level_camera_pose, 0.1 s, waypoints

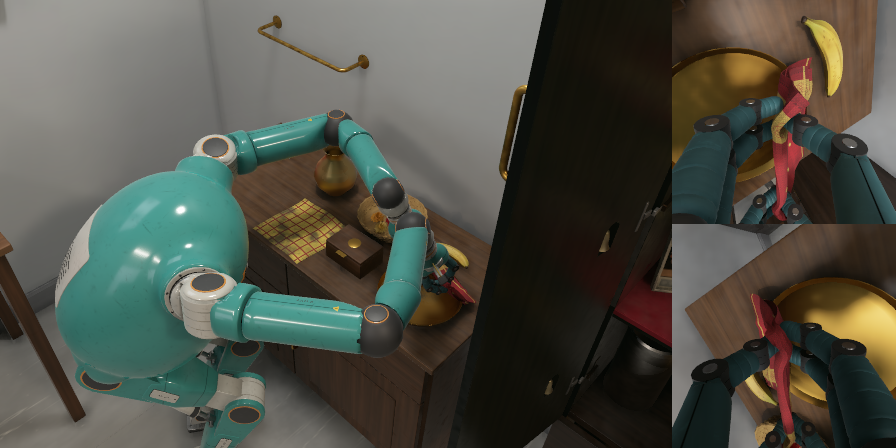R 249 1111 1021, 39 91 15, -84 42 -33, 0, tips 0 -10 145, 12 4 146, -12 4 147. L 206 1109 1136, 40 91 14, 85 -42 32, 0, tips 0 5 146, 12 -9 146, -12 -8 146. Base. Camera 1213, 0 67 74, 100 1 0
R562778505539591515416542467000t500500500i500500500m500500500 L551777534540591514585458532000t500500500i500500500m500500500 B500500500

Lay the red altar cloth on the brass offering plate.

R557781503540591515415542467000t500516492i500488494m500487493 L546781532539591514585458532000t500483491i500513494m500512494 B500500501
